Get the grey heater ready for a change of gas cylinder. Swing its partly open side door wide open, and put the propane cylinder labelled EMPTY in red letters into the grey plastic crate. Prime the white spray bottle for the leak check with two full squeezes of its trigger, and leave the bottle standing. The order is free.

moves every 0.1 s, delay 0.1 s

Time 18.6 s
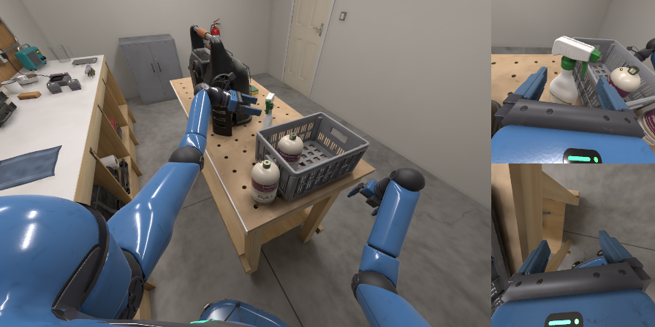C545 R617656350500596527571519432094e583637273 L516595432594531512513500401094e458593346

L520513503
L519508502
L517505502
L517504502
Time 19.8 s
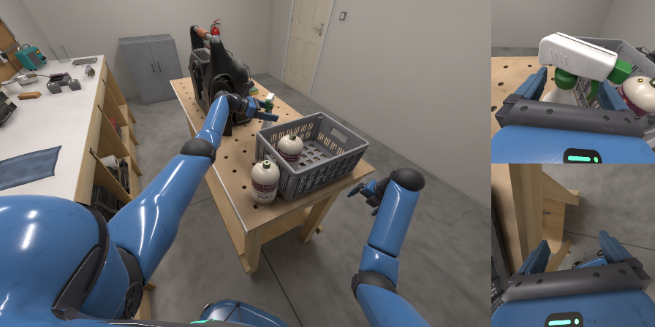C545 R617656351500596527571519432094e583637273 L532602434594531512513500401094e466587347

L500499500500500500460
L500499500500500500469
hold
hold
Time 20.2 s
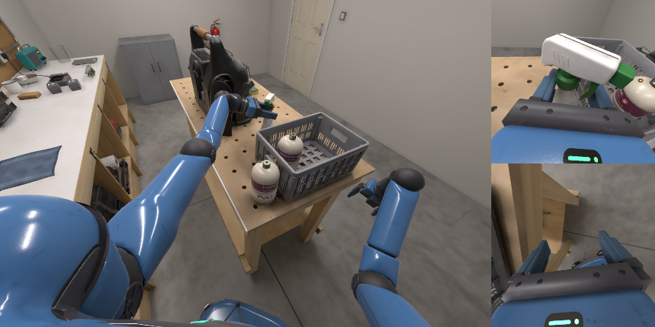C545 R617656350500596527571519432094e582637273 L532602434594531513513500401054e466586347

hold
L499499499500500500526
hold
L500499499
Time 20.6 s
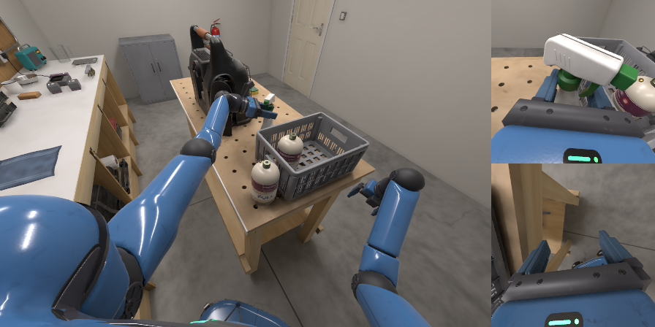C545 R617656350500596527571519432094e582637273 L532602434594530513513501401053e466587347

hold
hold
hold
L500500500499500500467
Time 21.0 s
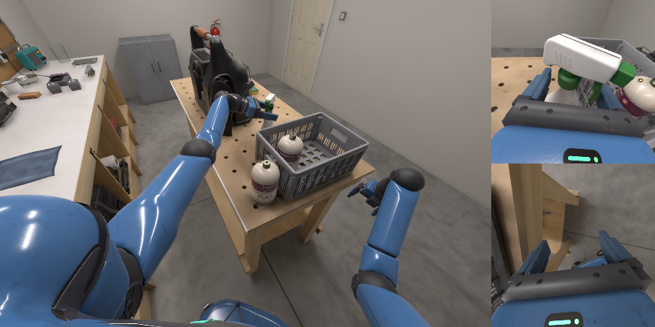C545 R617656351500596527571519432094e582637273 L532602434594531513513501401079e466587347

hold
hold
hold
L500500499500500500500
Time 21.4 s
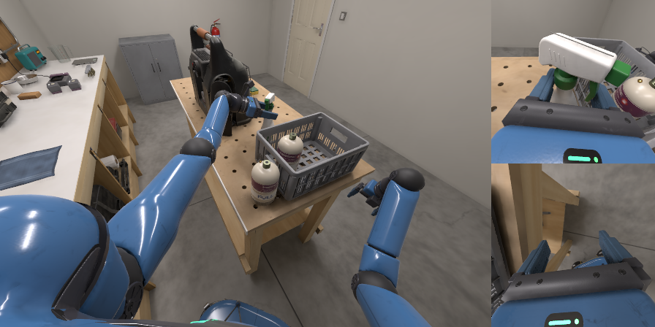C545 R617656351500596527571519432094e582637273 L532602434594531513513500401053e466586347

hold
L500500499500500500540
L500499499499500500540
L500499499499500501540
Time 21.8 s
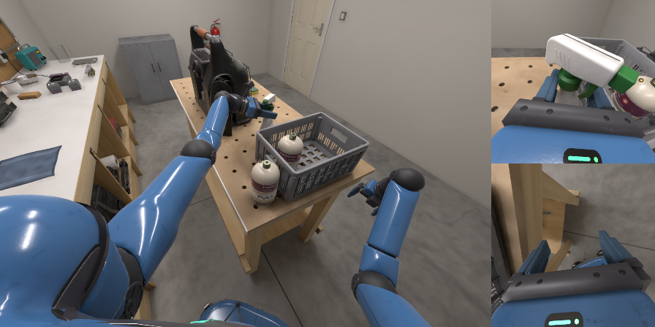C545 R617656351500596527571519432094e582637273 L532602434594530513514501401052e466588347

L500499499499500501540
L500500499499500500531
hold
hold
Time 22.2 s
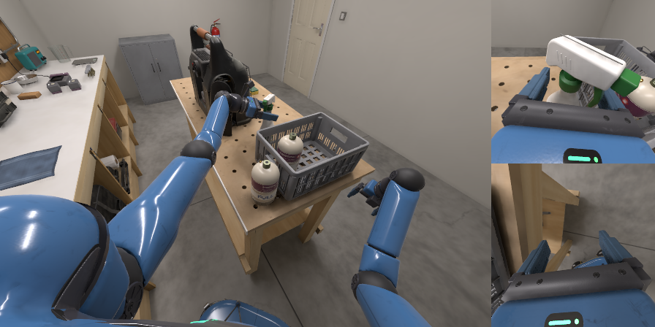C545 R617656351500596527571519432094e582637273 L532602434594531513514500401092e466588347

hold
hold
hold
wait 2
L489499499
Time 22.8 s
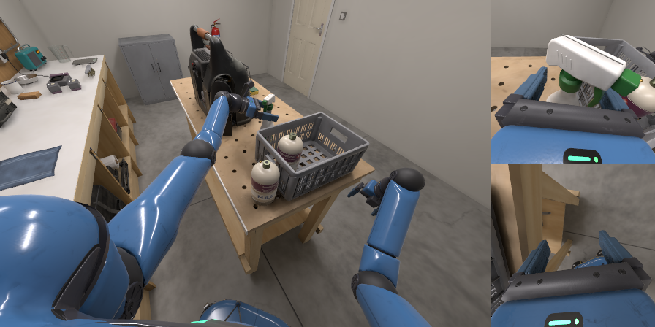C545 R617656351500596527571519432094e582637273 L532602434594531513514500401094e466588347

L478497497
L473495496
L472492496501501501500
L469488497505501506500
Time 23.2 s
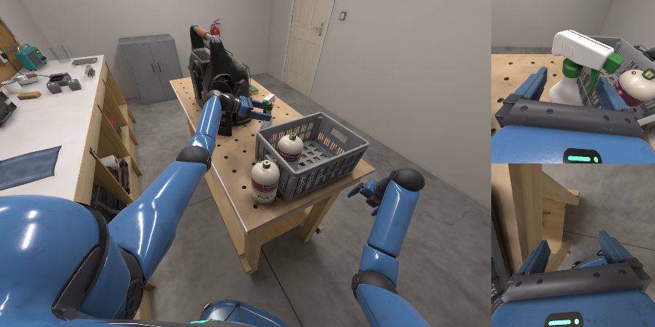C545 R617656351500596527571519432094e583637273 L521600432594531513513501401094e460593346

L467483498511500512460
L473486499516501519460
L481491502519503524460
L486492504521504526500
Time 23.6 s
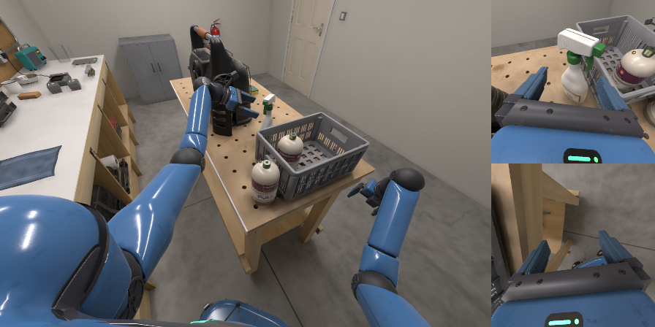C545 R617656351500596527571519432094e583637273 L509594433583552521508526404084e457593346

L488492505521504526460
L488491506520504526460
L488490507518505527460
L488489508517506527460
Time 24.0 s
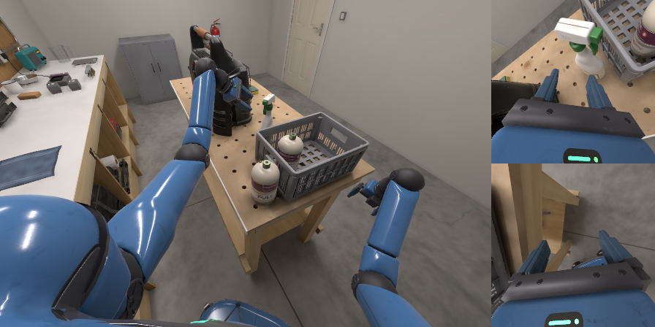C545 R617656351500596527571519432094e582637273 L503590435559573535484553417041e462590347

L490487508517506527465
L490487509517506528500
L491485510516507529500
L490485511514507530500
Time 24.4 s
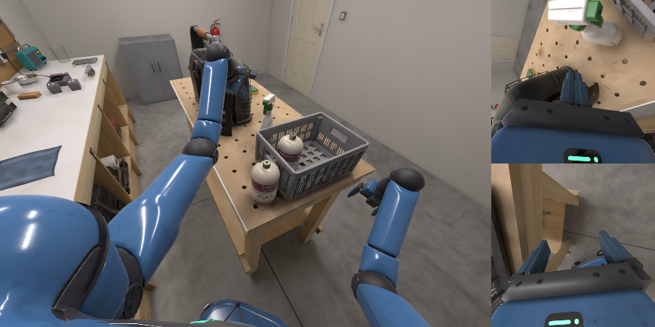C545 R617656351500596527571519432094e582637273 L499584439530581551452558435002e470585347

L490485512513507530500
L490484513511507530500
L491484514510507531500
L491483515509506531500
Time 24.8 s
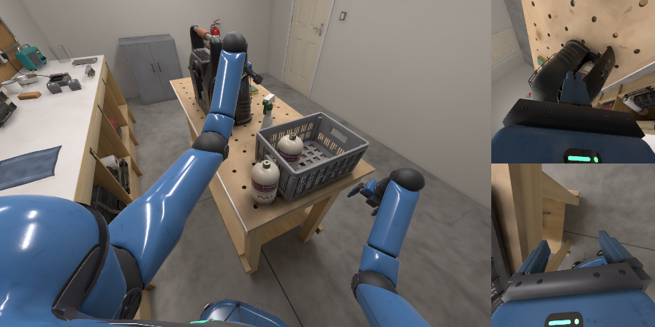C545 R617656351500596527571519432094e582637273 L494577445498578563422538451002e478579346

L491484514508505530500
L493486511506505525500
L496490509504503519500
L498495505502501510500
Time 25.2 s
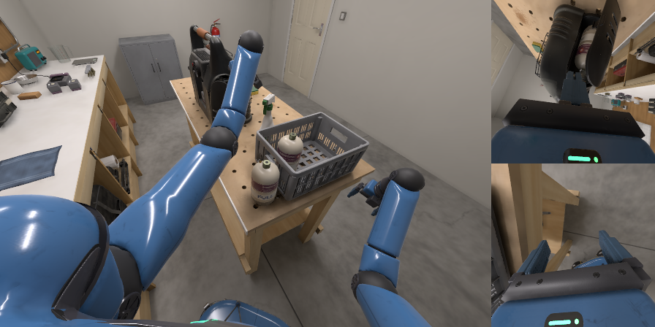C545 R617656351500596527571519432094e582637273 L491571450475567570409509459002e483575345

L499499501
hold
L500500500500500500500
hold
hold
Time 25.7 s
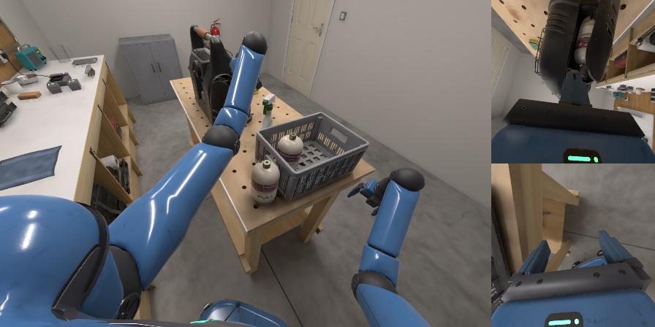C545 R617656351500596527571519432094e582637273 L491571451473566570409507459002e484574345

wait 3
L500500500
hold
hold
L496510508503499501500
L492521517505499502500
L490527521506499503500
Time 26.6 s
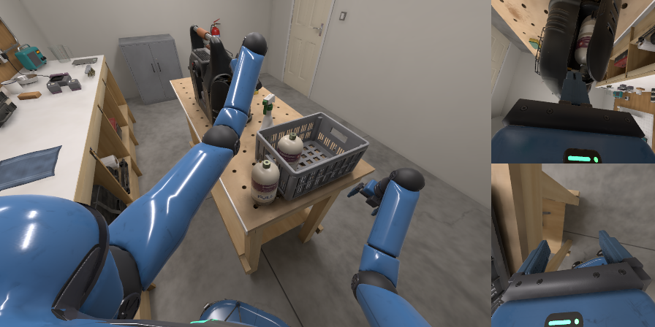C545 R617656351500596527571519432094e582637274 L489574454472563572409507458002e483576345

L490526523507498502500
L489528522506498502500
L489526518504498502500
L488517502497498499500
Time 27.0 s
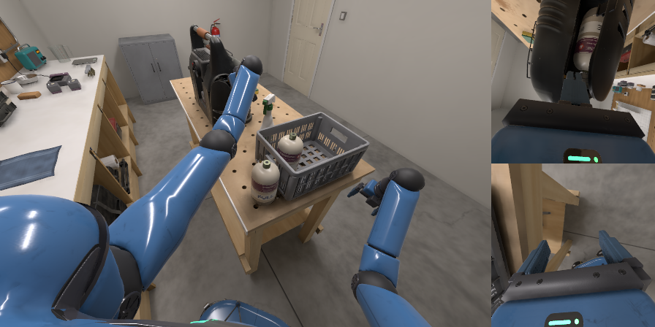C545 R617656350500596527571519432094e582637273 L485587463468556576410507456002e480577346

L487507485491499495500
L486502475492499496500
L485500471495498498500
L483500471497498499500
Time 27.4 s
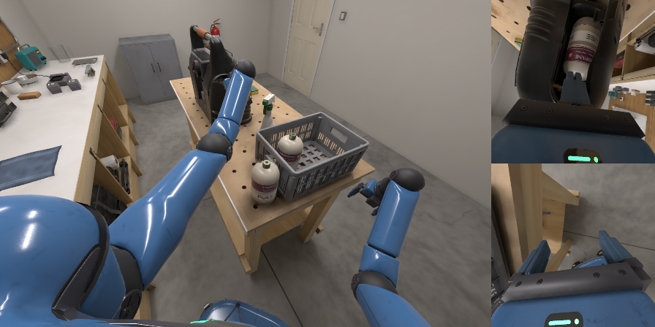C545 R617656351500596527571519432094e582637273 L479590456469564570412507454002e477587345

L481500474499498500500
L477500477500497500500
L474500480500496500500
L473500484499495500500
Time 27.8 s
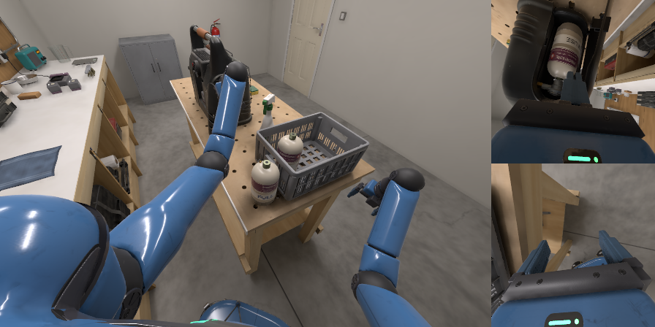C545 R617656351500596527571519432094e582637273 L470590445467565568413507451002e473599342

L472499488499495500500
L473499492500496500500
L476500495500496500500
L479500497500496501500
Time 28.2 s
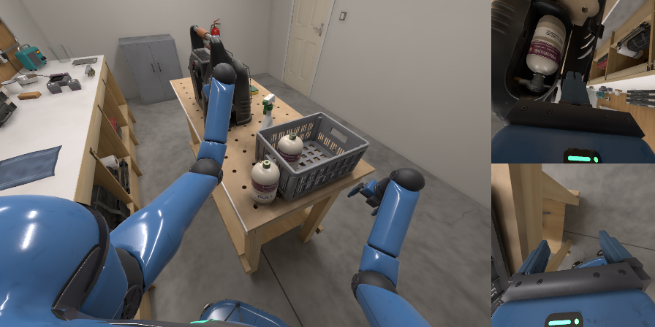C545 R617656351500596527571519432094e582637273 L458590441463566566417507445002e468602341

L482500498500497501500
L484499499500497500500
L487499500
L493499501500499500500
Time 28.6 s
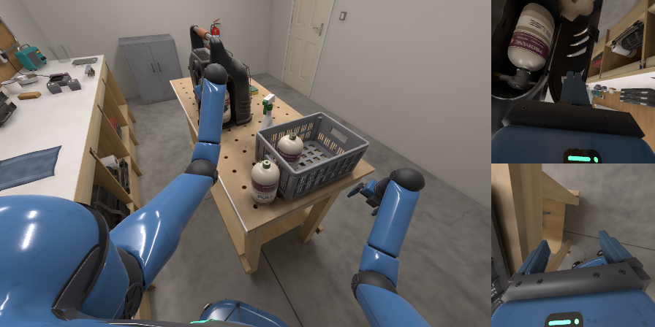C545 R617656351500596527571519432094e582637273 L451590440459565564419507441002e465602342

L497500500
hold
hold
L513496490500502500500
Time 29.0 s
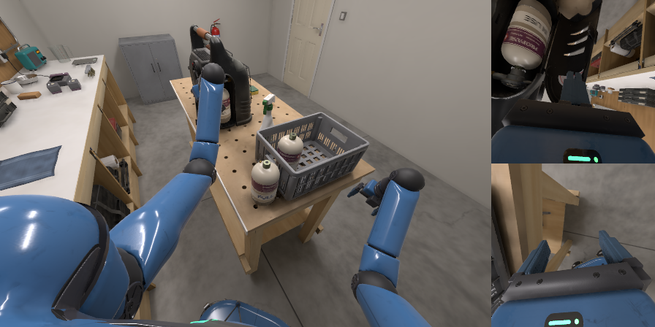C545 R617656351500596527571519432094e582637273 L449590440459566563420507441002e465602342

L525490480500504500500
L526479471500504500500
L521470465500503500540
L517466463501503501540
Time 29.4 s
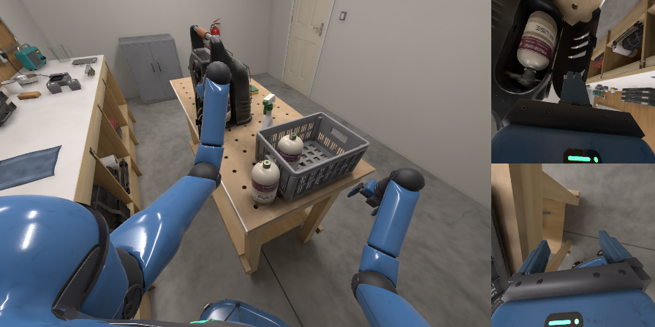C545 R617656350500596527571519432094e582637273 L458584431462565566417507445002e471605340

L514465464502502502540
L511469469503500503540
L509475476503500503540
L505486487502500502540
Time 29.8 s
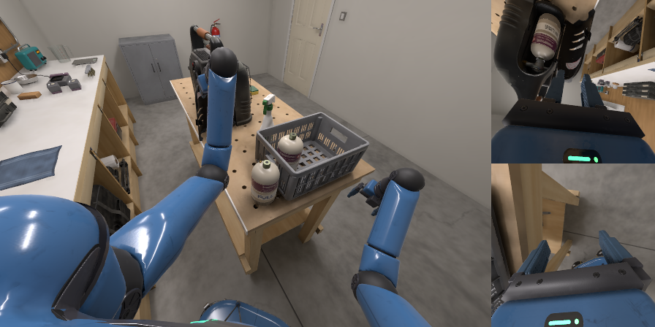C545 R617656351500596527571519432094e582637274 L464570416462561569415506447042e477604339

L502495496501499500540
L499499500500499500534
L499499500
hold
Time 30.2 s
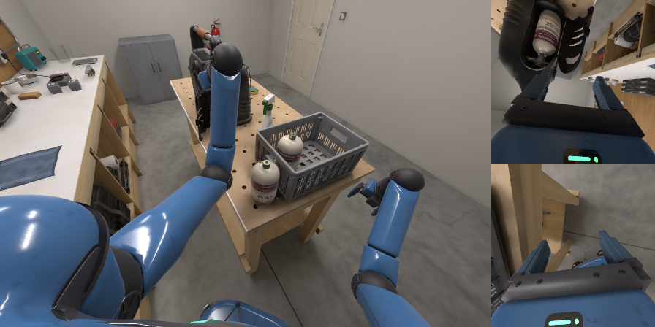C545 R617656351500596527571519432094e582637273 L465567414461560570415506447093e478603338

hold
hold
hold
hold
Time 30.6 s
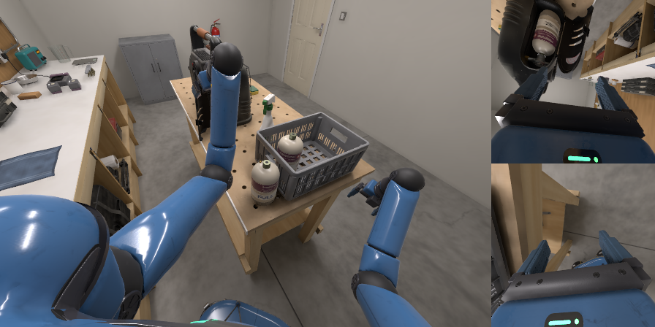C545 R617656351500596527571519432094e582637273 L465567414461560569415506447093e478603339

hold
hold
hold
hold
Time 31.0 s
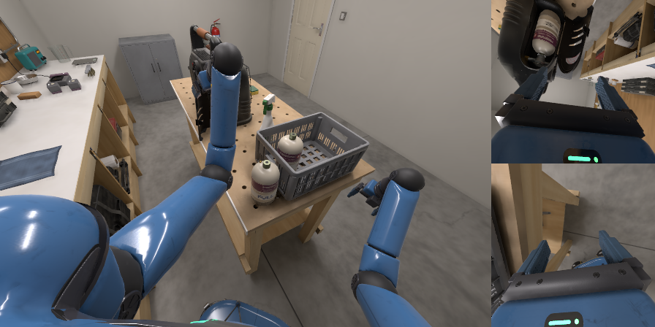C545 R617656351500596527571519432094e582637273 L465567414461560569415506447093e478603338

hold
hold
